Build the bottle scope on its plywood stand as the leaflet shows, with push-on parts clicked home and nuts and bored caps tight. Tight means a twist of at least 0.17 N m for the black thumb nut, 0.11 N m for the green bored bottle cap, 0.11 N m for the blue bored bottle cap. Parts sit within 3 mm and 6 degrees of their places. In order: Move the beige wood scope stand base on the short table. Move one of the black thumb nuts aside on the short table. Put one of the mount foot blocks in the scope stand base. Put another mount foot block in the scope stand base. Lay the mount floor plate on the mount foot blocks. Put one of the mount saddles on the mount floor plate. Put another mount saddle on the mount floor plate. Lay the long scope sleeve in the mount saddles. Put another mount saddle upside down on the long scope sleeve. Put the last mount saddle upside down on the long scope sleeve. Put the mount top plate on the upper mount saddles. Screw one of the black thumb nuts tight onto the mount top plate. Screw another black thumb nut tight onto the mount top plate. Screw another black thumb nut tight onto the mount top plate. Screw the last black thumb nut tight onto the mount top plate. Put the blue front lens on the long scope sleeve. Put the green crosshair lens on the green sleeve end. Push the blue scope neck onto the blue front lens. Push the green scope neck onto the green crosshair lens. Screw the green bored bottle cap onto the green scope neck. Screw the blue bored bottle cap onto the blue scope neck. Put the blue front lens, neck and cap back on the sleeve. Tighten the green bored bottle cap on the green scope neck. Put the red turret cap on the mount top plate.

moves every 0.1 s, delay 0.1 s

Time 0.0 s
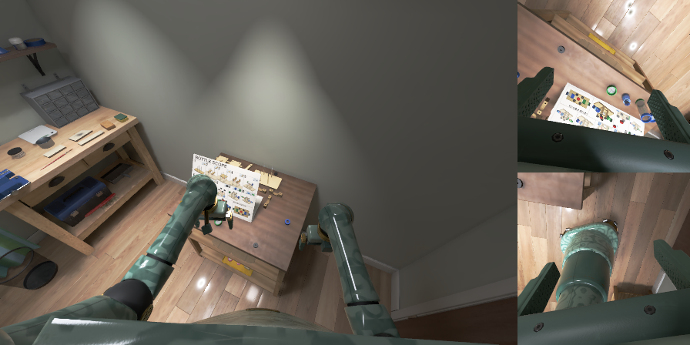C547 R550675322500600500600500495110e553617250 L458667339500600499400500506110e435613271 E503548

hold
R502495503502500500500
R504489507505500500500
R509477515509500499500
R515464524514500499500 L500499499
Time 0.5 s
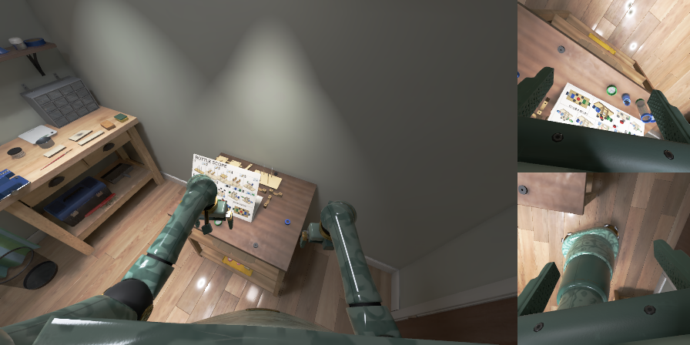C547 R551671324500600505600500495110e554617249 L458667339500600499400500506110e435613271 E503548

R519455531520500499500
R520450535524500498500
R521448536526500498500
R521446537527500499500
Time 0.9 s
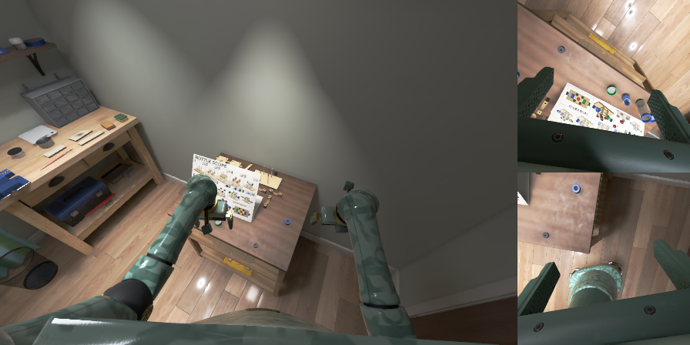C547 R560649340502592540600500495110e561617249 L458667339500600499400500506110e435613271 E503548

R520447535525500499500
R519450532522500498500
R516459526517500499500e519496507
R510472517511500499500
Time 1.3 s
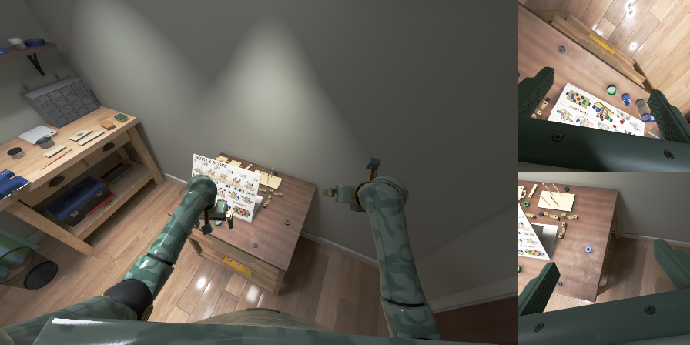C547 R568630353504576565600499495110e568616250 L458667339500600499400500506110e435613271 E503548

R505484509507500500500
R502494503
hold
hold
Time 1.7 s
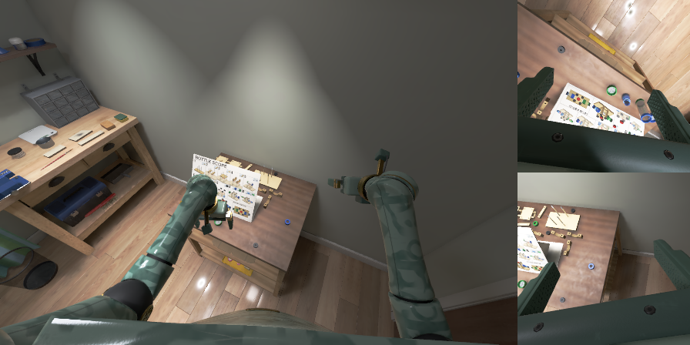C547 R570624356504571571600500495110e571616252 L458667339500600499400500506110e435613271 E503548

hold
B500499502
B499496507
B498492513
B498488519
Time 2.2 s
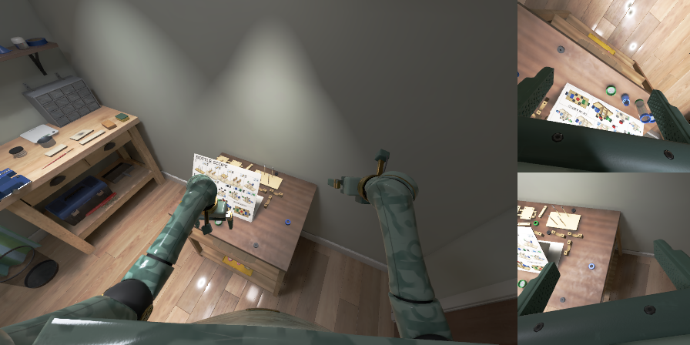C547 R570624356504571571600500495110e572616251 L458667339500600499400500506110e435613271 E503548

B497484526
B496481532
B496477538
B496473544
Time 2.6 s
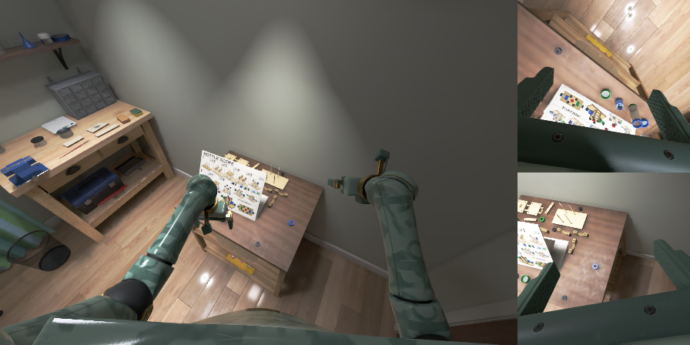C547 R570624356504571571600500495110e571616252 L458667339500600499400500506110e435613271 E503548

B495470550
B494467555
B494464559
B494461563
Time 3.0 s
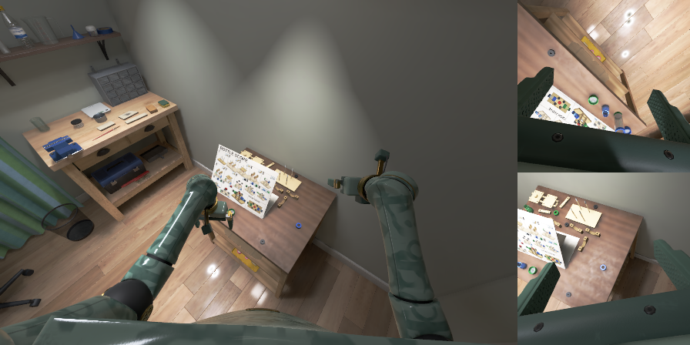C547 R570624356504571571600500495110e572616252 L458667339500600499400500506110e435613271 E503548

B494459566
B494457570
B494456572
B493455575
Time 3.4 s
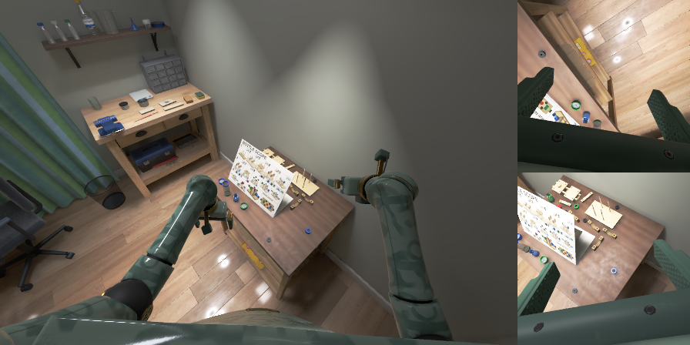C547 R570624356504571571600500495110e571616252 L458667339500600499400500506110e435613271 E503548

B493454576
B493453577
B494453576
B494453577
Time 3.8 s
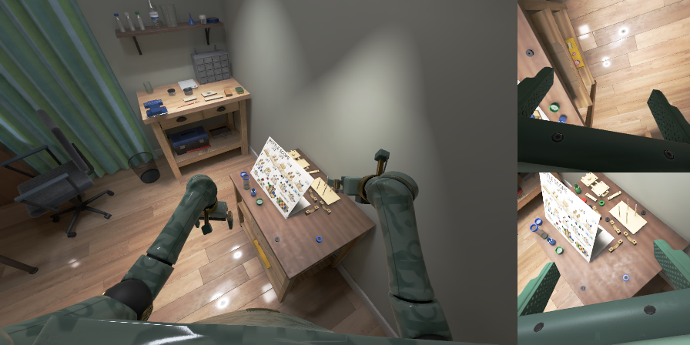C547 R570624356504571571600500495110e571616252 L458667339500600499400500506110e435613271 E503548

B493454576
B493454575
B494455573
B494457570
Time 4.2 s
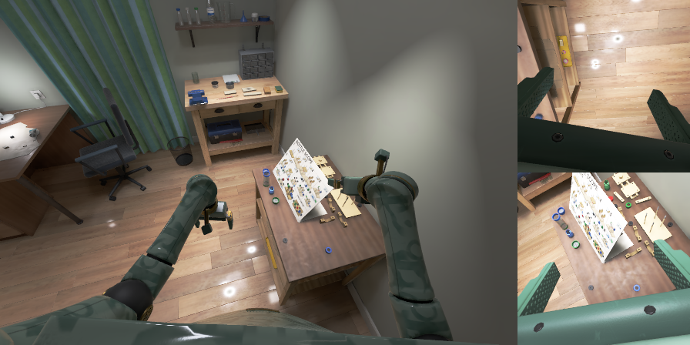C547 R570624356504571571600500495110e573616253 L458667339500600499400500506110e436613269 E503548

B494460566
B494461564
B494464559
B494467554
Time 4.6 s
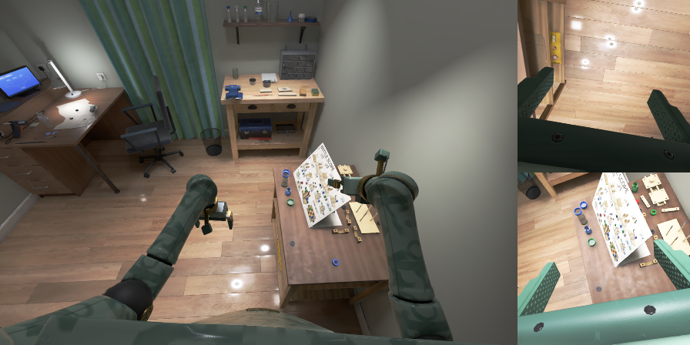C547 R570624356504571571600500495110e573616253 L458667339500600499400500506110e436613269 E503548

B495470550
B496473544
B496477538
B496480533
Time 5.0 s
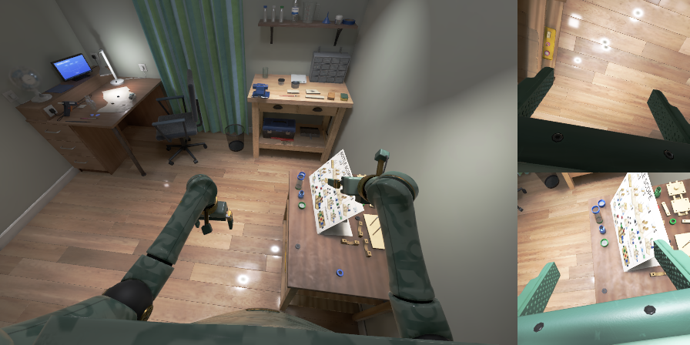C547 R570624356504571571600500495110e572616253 L458667339500600499400500506110e435613270 E503548

B497484527
R499499499 B498488520
B498492513
B499496506
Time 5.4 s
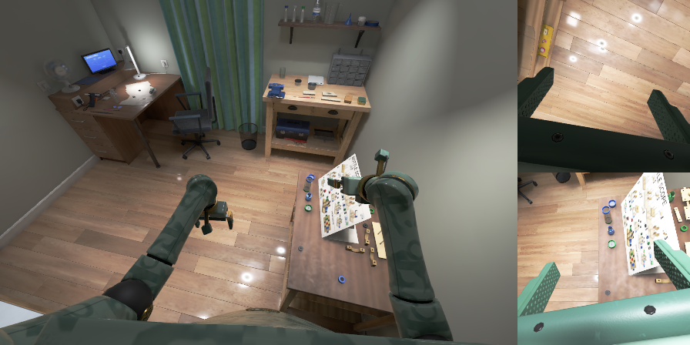C547 R570624356504571571600500495110e571616252 L458667339500600499400500506110e435613271 E503548

hold
hold
hold
hold
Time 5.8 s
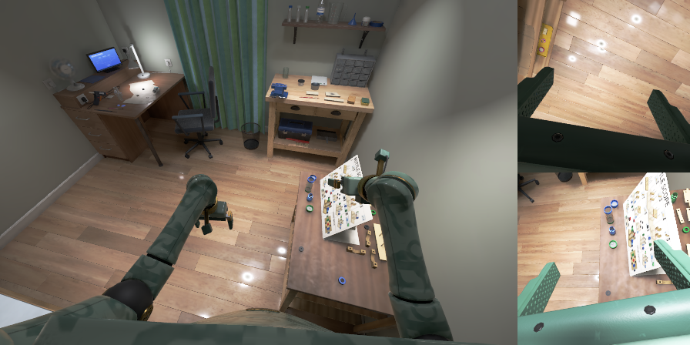C547 R570624356504571571600500495110e571616252 L458667339500600499400500506110e435613271 E503548

hold
B499498504
B497491513
B495483525
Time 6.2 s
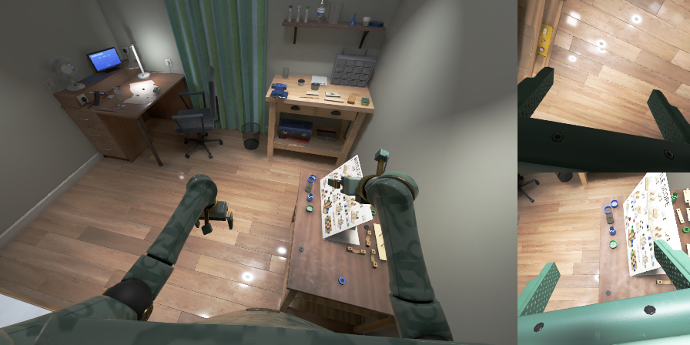C547 R570624356504571571600500495110e573616252 L459667339500600499400500506110e436613270 E503548

B492476536
B490470545
B490467551
B489465554
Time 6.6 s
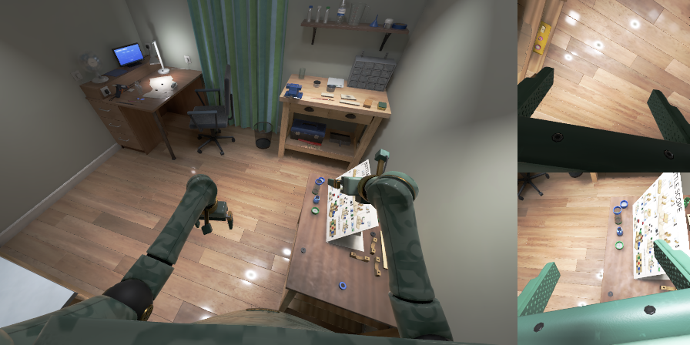C547 R570624356504571571600500495110e573616253 L458667339500600499400500506110e436613269 E503548

B489464554
B490466552
B491471545
B492476535
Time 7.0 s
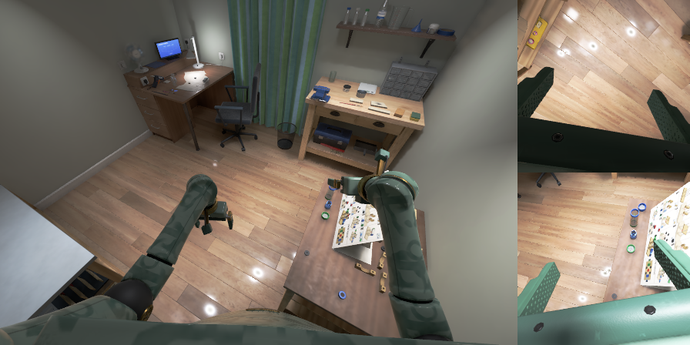C547 R570624356504571571600500495110e571616252 L458667339500600499400500506110e435613271 E503548

B494484524
B497493512
hold
hold
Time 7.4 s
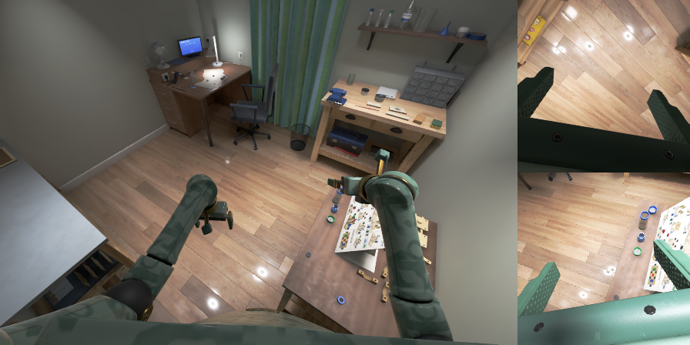C547 R570624356504571571600500495110e571616252 L458667339500600499400500506110e434613271 E503548

hold
hold
hold
R500501499 L500501499
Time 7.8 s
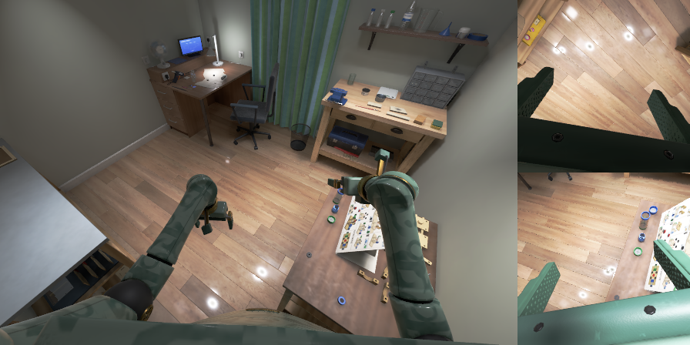C547 R570624356504571571600500495110e571616252 L458667339500600499400500506110e435613271 E503548

R499504500e499505500 L499504500e500505500
R499508500e498509501 L499508500e500509500
R500511500e498513501 L500512500e500513500
R500514500e499516501 L501515500e500516500
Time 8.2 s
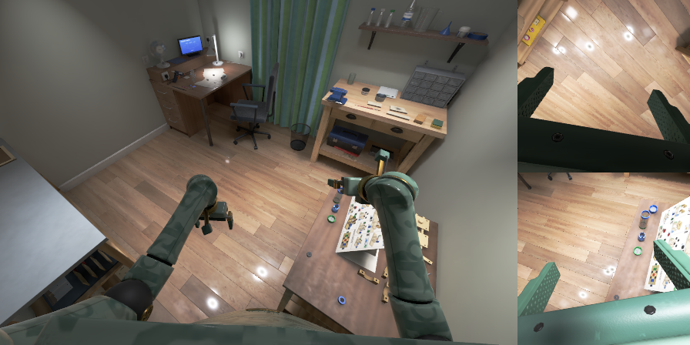C547 R570624356504571571600500495110e571616252 L458667339500600499400500506110e435614271 E503548

R500518500e499519500 L500518500e500519500
R500521500e498520499 L500521500e500520500
R500524499e499521498 L500524500e499520500
R500525499e500521498 L500525500e499521500
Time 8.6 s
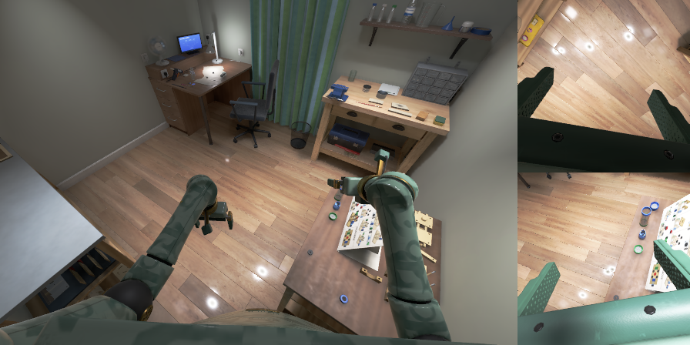C547 R570625356504571571600500495110e570617251 L458668339500600499400500506110e435614271 E503548

R500523500e499521499 L500522499e499521500
R500520500e499520500 L500520499e500520499
R500519500e499520500 L500520500e500520500
R500519499e499520500 L500520500e500520500
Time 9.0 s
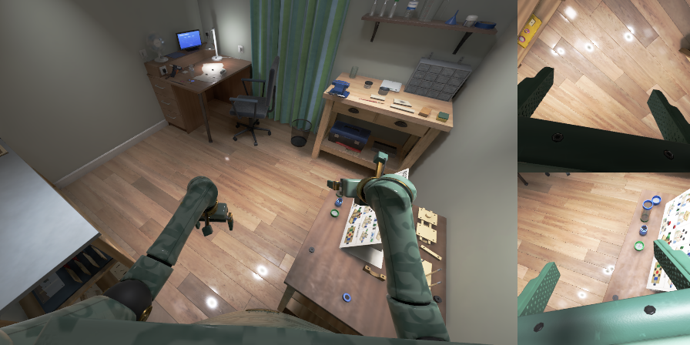C547 R570626356504571571600500495110e570617251 L458669338500600499400500506110e434614271 E503548

R500519500e499520500 L500519500e500521500
R500520500e500520500 L500519499e500521500
R500519500e499520500 L500519499e500521500
R500520499e499520500 L500520500e500520500
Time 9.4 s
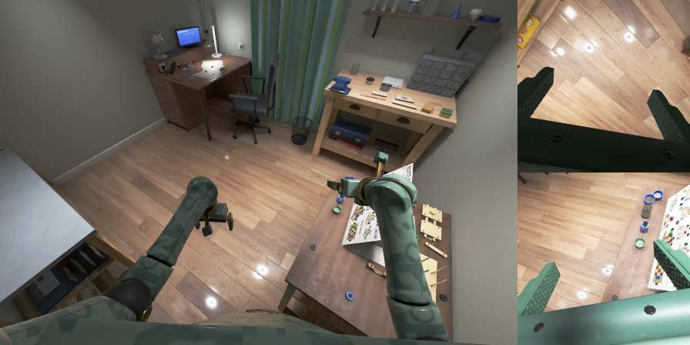C547 R570626356504571571600500495110e570616251 L458669338500600499400500506110e434613271 E503548

R500520499e499520500 L500520500e500520500
R500519500e499520500 L500519500e500520500
R500519500e499520501 L500519499e500520500
R500519500e500520501 L500519499e500521500
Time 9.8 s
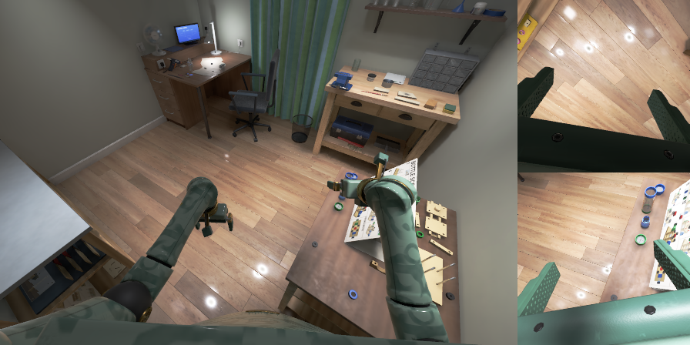C547 R570626355504571571600500495110e569617250 L458669338500600499400500506110e434614270 E503548

R500520499e500521500 L500521500e500521500
R500520500e499521500 L500521500e500521500
R500520500e499521501 L500519500e500521500
R500521500e499521500 L500520500e500521500
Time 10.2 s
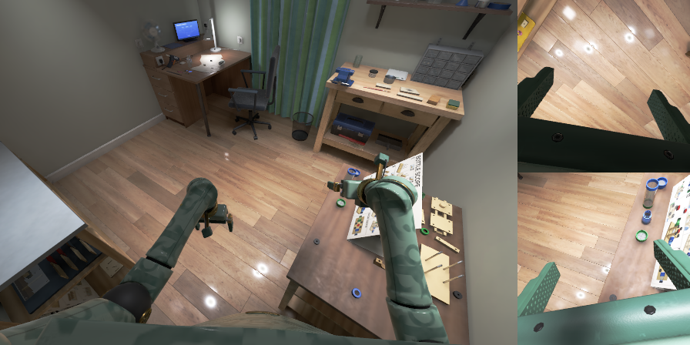C547 R570626355504571571600500495110e569616250 L458669337500600499400500506110e434613270 E503548

R500520499e499521500 L500520499e500521500
R500519499e499521501 L500519499e500521500
R500520500e499521501 L500520500e500521500
R500521500e500521501 L500521500e500521500
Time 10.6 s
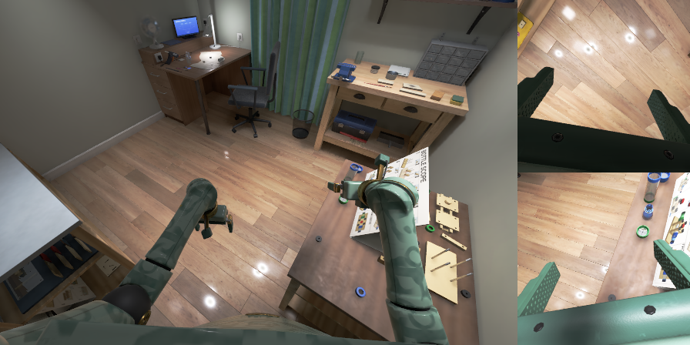C547 R570626354504571571600500495110e569616249 L458668336500600499400500506110e434613269 E503548

R500520500e500521500 L500520500e500521500
R500520499e499521501 L500520500e500521500
R500519499e499521501 L500520500e500521500
R499520500e499521501 L500520500e500521500
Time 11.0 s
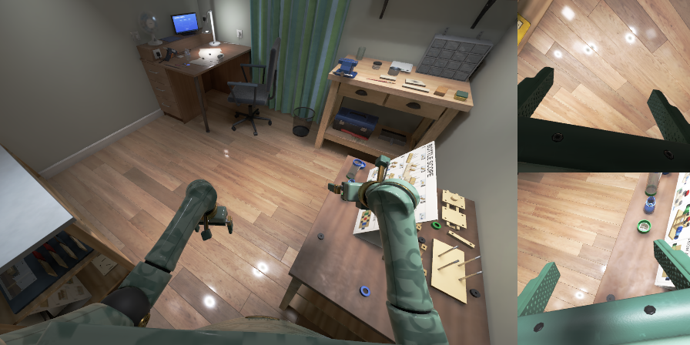C547 R570626353504571571600500495110e568617248 L458669335500600499400500506110e434614268 E503548

R500521500e499521501 L500520499e500521500
R500520500e499521501 L500520499e500522500
R500519500e499521501 L499519500e500521500
R500519500e499521501 L499519500e500521501
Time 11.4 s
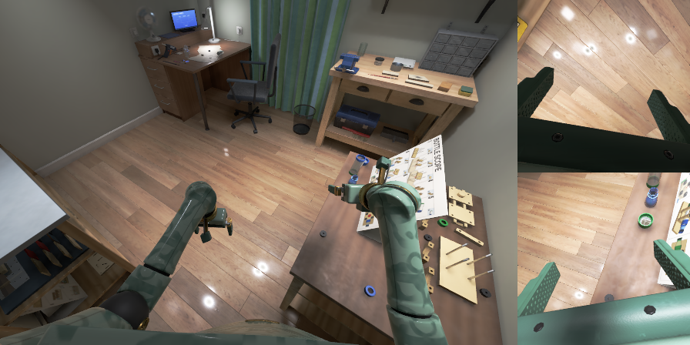C547 R570626351504571571600500495110e568617246 L458669334500600499400500506110e434614266 E503548

R500519499e499521501 L500519500e500521501
R500517499e499521502 L500518500e501522500
R500514500e498521504 L500514500e502522500
R500510500e498516503 L500510500e501517500
